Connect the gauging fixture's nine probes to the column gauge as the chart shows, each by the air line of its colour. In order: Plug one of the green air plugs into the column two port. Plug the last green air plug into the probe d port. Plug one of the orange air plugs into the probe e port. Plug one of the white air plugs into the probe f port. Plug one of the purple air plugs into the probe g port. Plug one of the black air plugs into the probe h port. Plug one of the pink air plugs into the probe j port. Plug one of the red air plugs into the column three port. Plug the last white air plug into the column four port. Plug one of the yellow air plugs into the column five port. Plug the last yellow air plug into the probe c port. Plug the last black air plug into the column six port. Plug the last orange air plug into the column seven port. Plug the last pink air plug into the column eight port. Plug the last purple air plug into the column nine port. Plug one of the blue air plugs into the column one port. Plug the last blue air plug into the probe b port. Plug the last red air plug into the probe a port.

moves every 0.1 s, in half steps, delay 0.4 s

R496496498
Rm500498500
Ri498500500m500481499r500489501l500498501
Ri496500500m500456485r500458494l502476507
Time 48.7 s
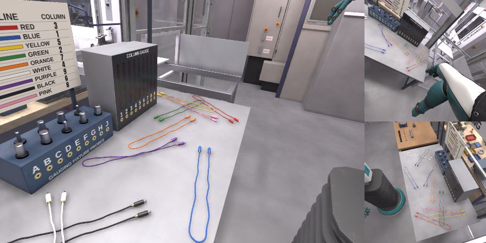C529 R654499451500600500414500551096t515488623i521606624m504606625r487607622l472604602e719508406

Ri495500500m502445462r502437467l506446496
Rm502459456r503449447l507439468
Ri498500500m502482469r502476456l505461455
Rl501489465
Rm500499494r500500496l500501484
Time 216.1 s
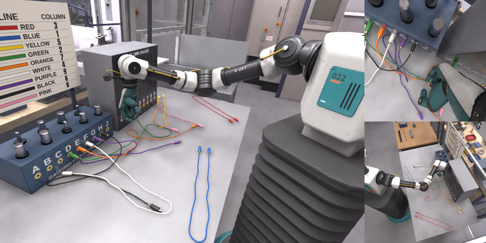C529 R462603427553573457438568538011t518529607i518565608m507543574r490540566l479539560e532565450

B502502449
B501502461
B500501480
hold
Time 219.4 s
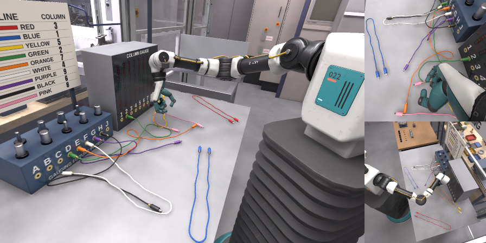C529 R495602456566575493435552444011t518529607i518565608m507543574r490540566l479539560e558555478

R500520506472488525500
R499520508472492527500
R497524507472494527500
R495530507477494519500
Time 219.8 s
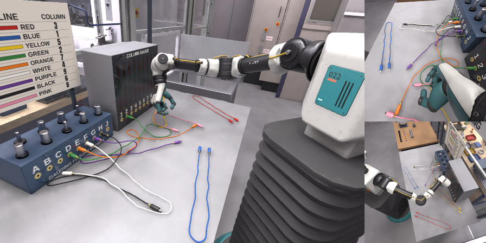C529 R496606457560580491443534425011t518529607i518565608m507543574r490540566l479539560e559555478

R497536503483492510500
R500530496490494504500
R504520495
hold
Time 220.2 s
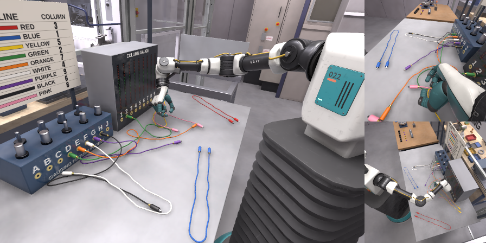C529 R494611459546586479445509417011t518529607i518565608m507543574r490540566l479539560e561553481

hold
hold
R516504487500492500500
R531512476500482500500
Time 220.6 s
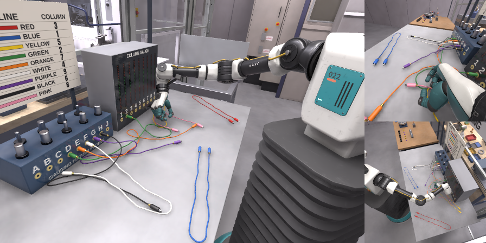C529 R494617459542587473448499415011t518529607i518565608m507543574r490540566l479539560e560559477

R541518469500476500500
R543520470502476501500
R546528467500474500500
R548536468500474500500
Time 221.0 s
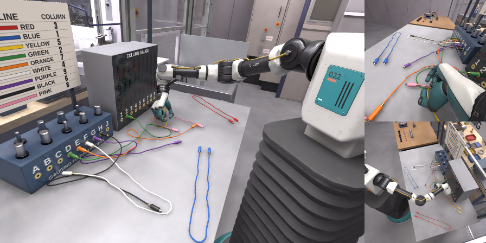C529 R495618458543587474449499414011t518529607i518565608m507543574r490540566l479539560e560559477

R533534477500482500500
R513524490
R494512500500498500500
R482504506
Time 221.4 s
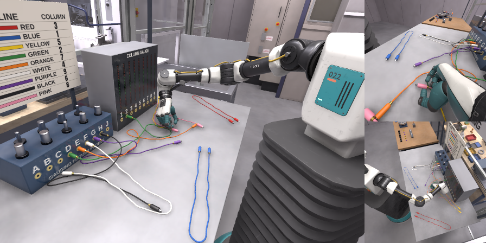C529 R503623453546587482464500407011t518529607i518565608m507543574r490540566l479539560e563562477

R475504507m499500503
R475504507
R488504502m499500503
R503504499
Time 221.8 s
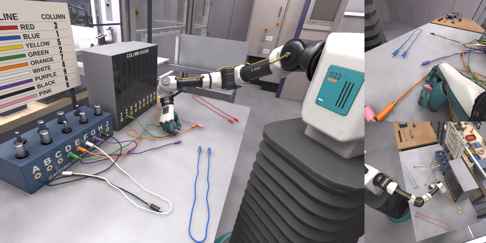C529 R506628450547587485472499404011t518529607i518565608m507543572r490540566l479539560e563566475

Rt498500500
Rr499500501
hold
R505504498i499500501
